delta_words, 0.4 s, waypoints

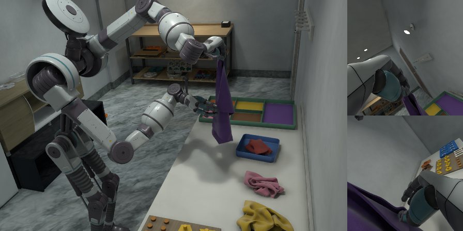R 160 713 1453, 95 26 -16, -17 0 -99, 27, tips 22 34 154, 30 81 154, 6 82 155. L 197 455 1488, 37 75 55, -41 66 -63, 0, tips 24 -57 151, 30 -67 153, 6 -64 155. Base. Camera 1024, -3 45 89, 100 7 0

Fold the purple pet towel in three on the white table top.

R right 0 open 1t500500500i500501500m500501500 L right 0t501476489i500513494m501512494
